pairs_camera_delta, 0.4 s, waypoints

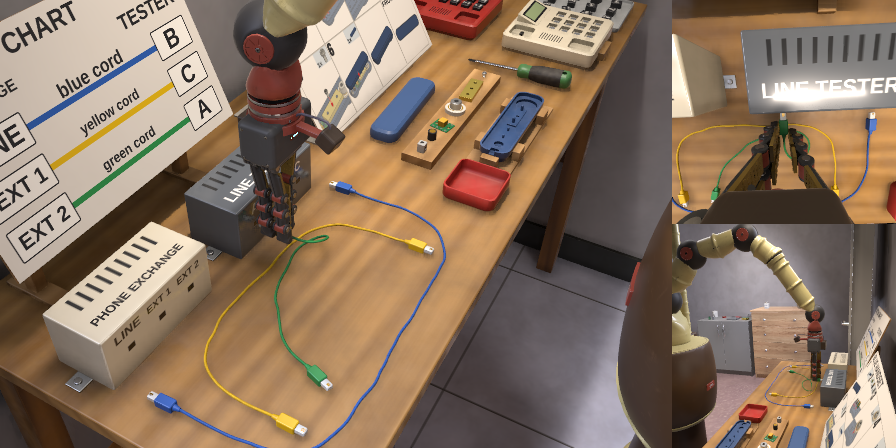R -74 -3 998, -1 75 66, 50 -57 66, 13. Camera 716, 1 -75 -66

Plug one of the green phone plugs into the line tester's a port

position x=-9 y=-3 z=+5 rotation rx=-0.2 ry=-0.7 rz=+0.0 grip=-13
